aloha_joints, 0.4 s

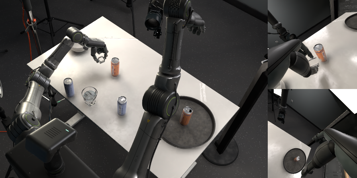R joints 123 13 34 15 -117 21, 710 -29 695, 0 0 -100, 100 0 0, 114, tips 18 -13 147, 25 124 148, 5 125 149, -15 125 145, -33 123 122. L joints 40 50 76 66 -82 -6, 745 493 144, 0 -22 -98, -97 25 -5, 18, tips 18 -31 148, 18 -81 149, 8 -52 79, -12 -49 70, -26 -49 64. Torso joints 759. Camera -119 -461 1534, 48 37 -80, 67 -74 5
[0.701, 0.880, 1.329, 1.157, -1.424, -0.107, 0.15, 0.018, -0.031, 0.148, 0.018, -0.081, 0.149, 0.008, -0.052, 0.079, -0.012, -0.049, 0.070, -0.026, -0.049, 0.064, 2.141, 0.233, 0.594, 0.259, -2.036, 0.370, 1.00, 0.018, -0.013, 0.147, 0.025, 0.124, 0.148, 0.005, 0.125, 0.149, -0.015, 0.125, 0.145, -0.033, 0.123, 0.122, 0.759]

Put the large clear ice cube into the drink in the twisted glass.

[0.656, 0.918, 1.446, 1.364, -1.545, -0.320, 0.03, 0.018, -0.037, 0.147, 0.018, -0.075, 0.148, 0.008, -0.052, 0.079, -0.012, -0.049, 0.070, -0.025, -0.049, 0.064, 2.141, 0.233, 0.595, 0.259, -2.036, 0.370, 1.00, 0.018, -0.013, 0.147, 0.025, 0.124, 0.148, 0.005, 0.125, 0.149, -0.015, 0.125, 0.145, -0.033, 0.123, 0.122, 0.759]
